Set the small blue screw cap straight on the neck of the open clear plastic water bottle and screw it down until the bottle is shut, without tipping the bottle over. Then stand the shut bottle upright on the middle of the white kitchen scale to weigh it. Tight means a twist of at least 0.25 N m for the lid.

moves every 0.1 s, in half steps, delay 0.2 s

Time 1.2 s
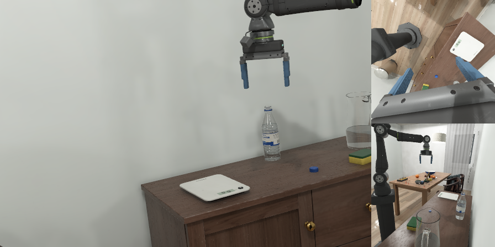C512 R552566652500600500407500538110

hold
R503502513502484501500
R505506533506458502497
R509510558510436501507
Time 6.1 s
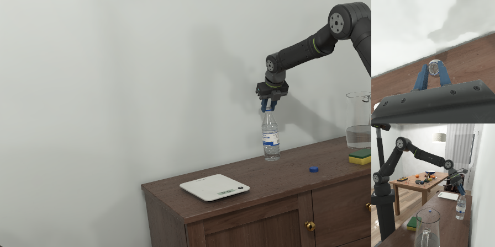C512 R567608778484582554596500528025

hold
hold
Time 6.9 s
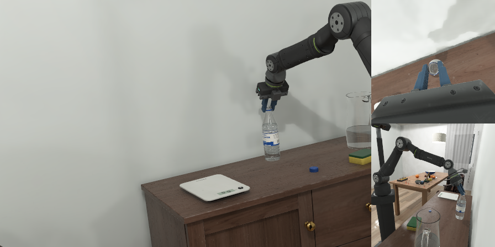C512 R567606778484583554596500528025

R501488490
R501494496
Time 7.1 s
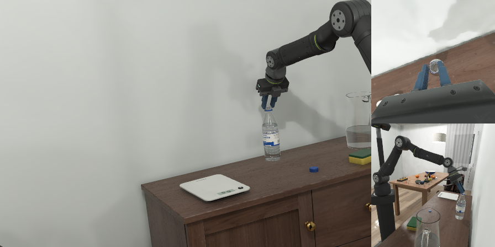C512 R568604776484582554596500528026

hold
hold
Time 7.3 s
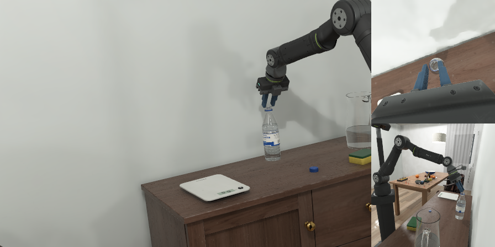C512 R568603776484583554596500528025

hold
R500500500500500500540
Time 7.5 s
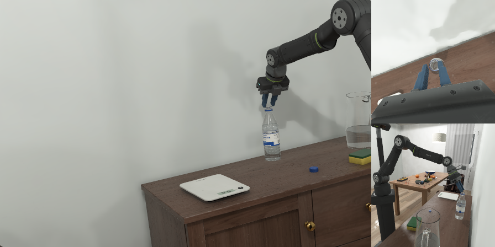C512 R568603776484583554596500528025

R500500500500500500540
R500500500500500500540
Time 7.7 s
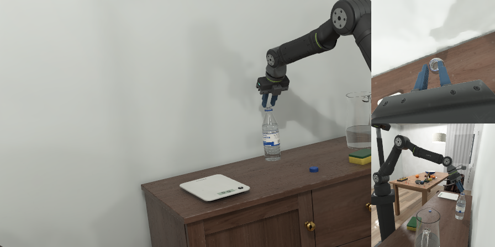C512 R568603776484583554596500528025

R500502500500500500540
R500502500500500500539
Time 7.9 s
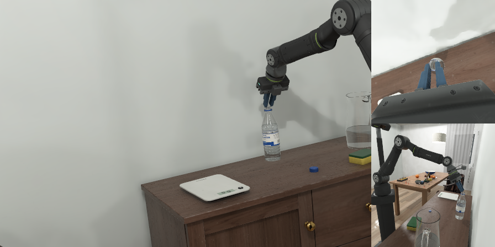C512 R568603776484583554596500528041

hold
hold
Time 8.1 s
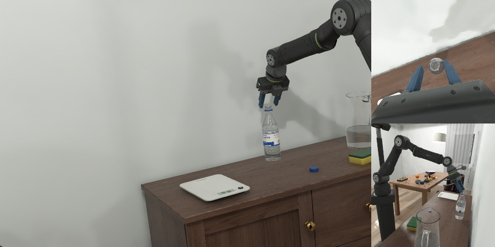C512 R568603776484583554596500528054

hold
hold
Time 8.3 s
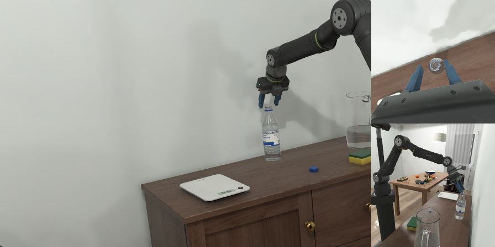C512 R568603776484583554596500528060

hold
hold
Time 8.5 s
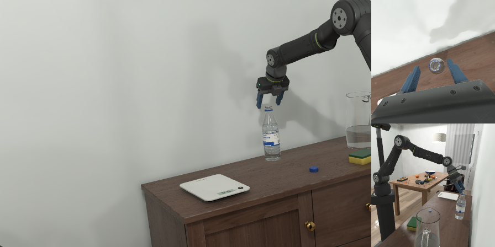C512 R568603776484583554596500528070

hold
R503486490
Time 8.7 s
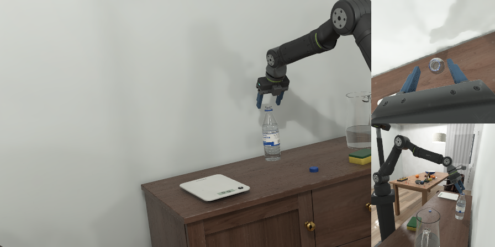C512 R568603776484583554596500528070

R505474481
R506472479
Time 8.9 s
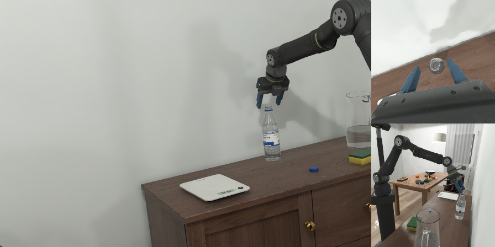C512 R568601774484582554596500528070

R506482485
R505490491
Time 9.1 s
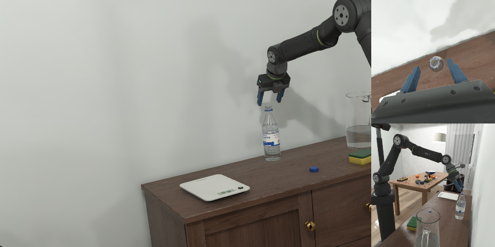C512 R569599773484582554596500528070

R504498495
hold
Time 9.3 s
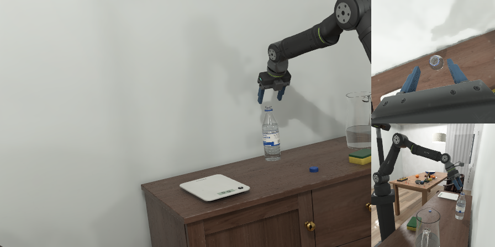C512 R569598771484582554596500528070

hold
hold
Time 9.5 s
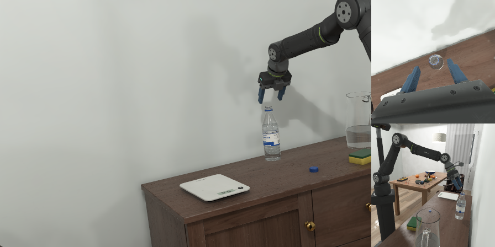C512 R569598771484583554596500528070

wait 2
R495516509500500500491
R493534519500500500482
R491544526
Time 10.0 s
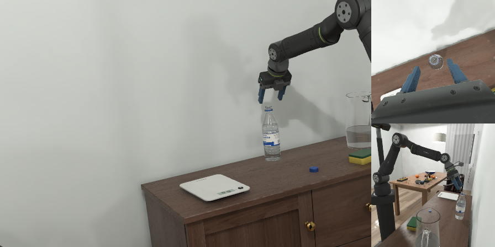C512 R569599772484582554596500528070

R493540525500500500478
R494532521
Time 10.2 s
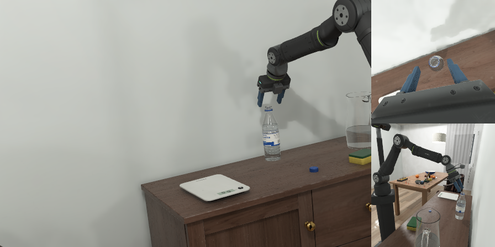C512 R568604774484583554596500528063

R496522513
R498510508
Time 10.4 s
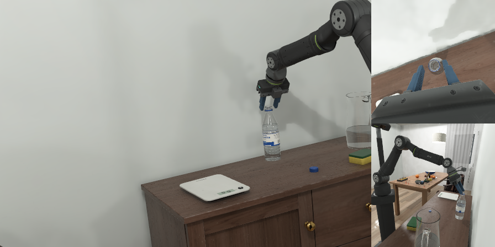C512 R567608777484583554596500528048

R499502502
R500500500
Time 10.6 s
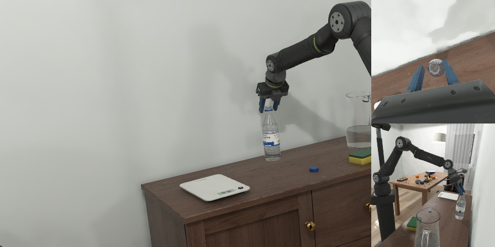C512 R567609778484583554596500528048

R500500500500500500460
R500500500500500500460
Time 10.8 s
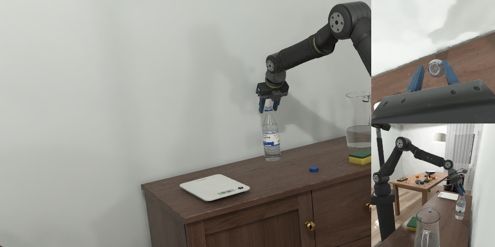C512 R567609778484583554596500528048

R500500500500500500460
R500500500500500500465
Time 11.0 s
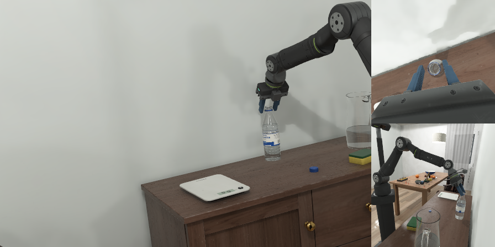C512 R567609778484583554596500528035

hold
hold
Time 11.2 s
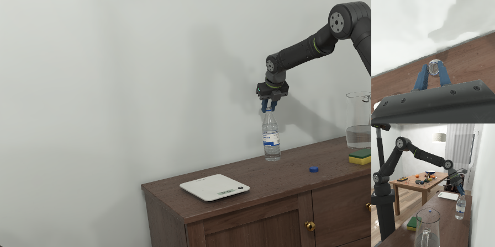C512 R567609778484583554596500528025

hold
hold
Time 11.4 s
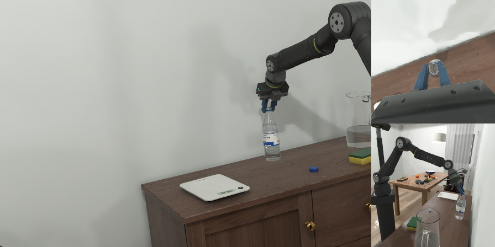C512 R567609778484583554596500528025

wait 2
R503480490
R504464485
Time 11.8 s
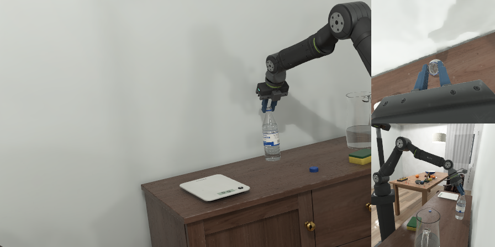C512 R567609778484583554596500528025

R504466487
R502488494
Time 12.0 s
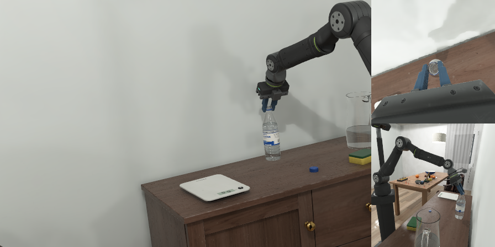C512 R568604776484583554596500528025

hold
hold
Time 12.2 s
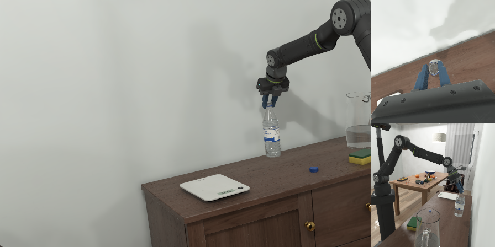C512 R568604775484583554596500528025

R502496480502498501500
R506496456502496501500
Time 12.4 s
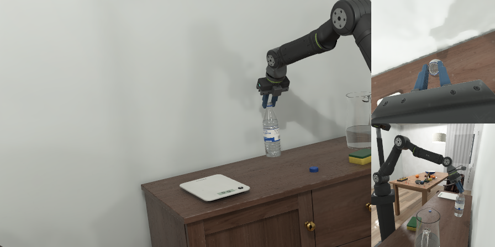C512 R568604775484583554596500528025

R511496437500496500500
R513502433
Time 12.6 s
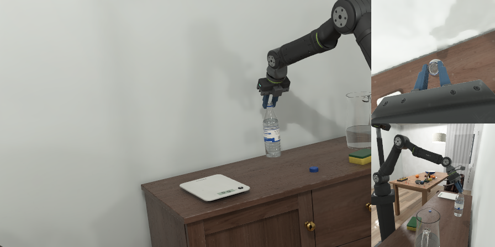C512 R568604771483582555596500529025

R510508443500498500500
R507516458
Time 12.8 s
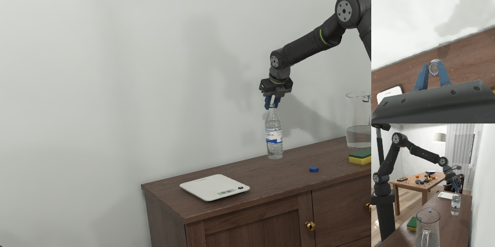C512 R570604764483582554595500530025

R505518476
R503516490
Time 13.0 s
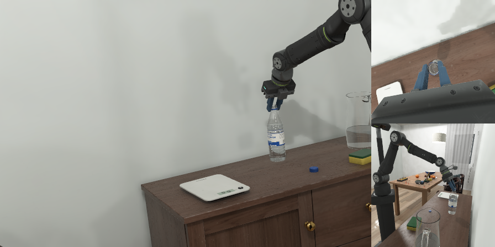C512 R571606759482582554595500530025

R501512498
R501508498
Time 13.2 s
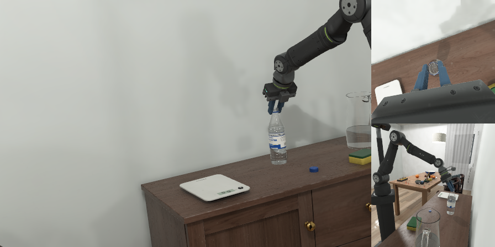C512 R571608758482582554595500530025

hold
R501502498
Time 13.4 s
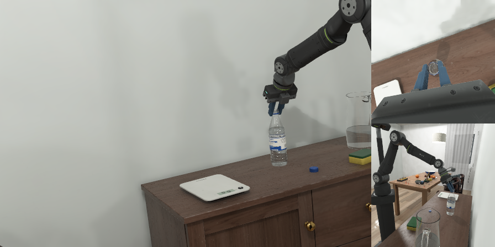C512 R571609758483582554595500530025

hold
hold
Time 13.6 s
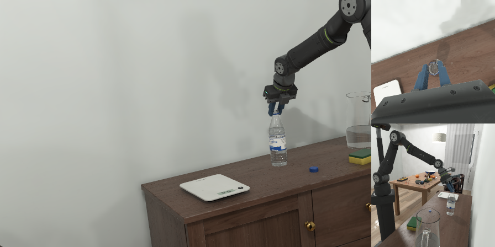C512 R571609758482582554595500530025

R500498500500500500500
hold
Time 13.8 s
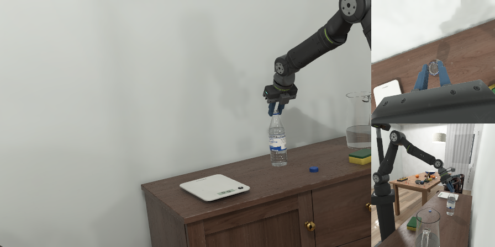C512 R571609758482582554595500530025

hold
hold
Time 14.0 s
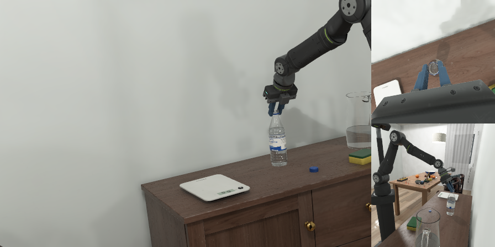C512 R571609758482582554595500530025

hold
hold
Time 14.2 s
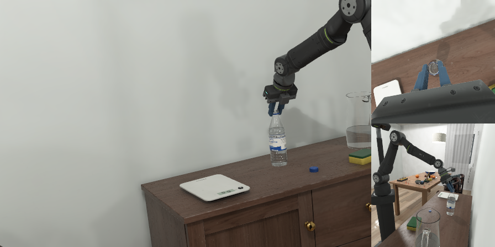C512 R571609758482582554595500530025

hold
hold
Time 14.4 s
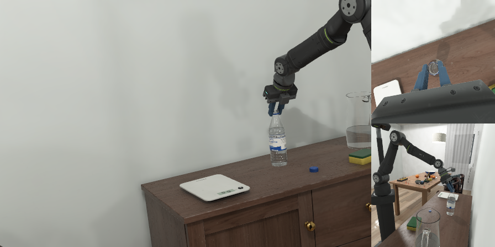C512 R571609758482582554595500530025

R500500500500500500525
hold
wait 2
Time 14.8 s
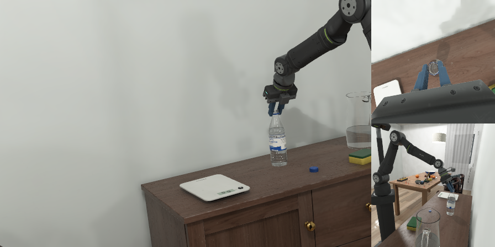C512 R571609758483582554595500530035

hold
hold
